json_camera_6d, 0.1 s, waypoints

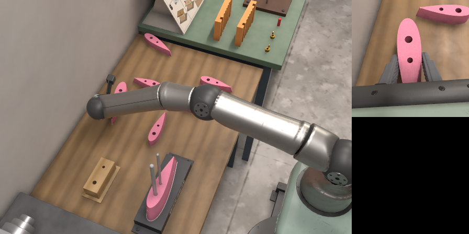R -209 -63 1503, 14 -16 98, 98 13 -12, 38. Base. Camera 1985, -2 -58 -81
{"arm": {"position": [-0.209, -0.063, 1.503], "rotation": [0.107, -0.979, -0.171, 0.985, 0.128, -0.116], "gripper": 0.038}, "base": [0.000, 0.000, 0.000]}

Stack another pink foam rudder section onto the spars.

{"arm": {"position": [-0.170, -0.100, 1.418], "rotation": [0.297, -0.948, -0.117, 0.915, 0.318, -0.249], "gripper": 0.028}, "base": [0.000, 0.000, 0.000]}
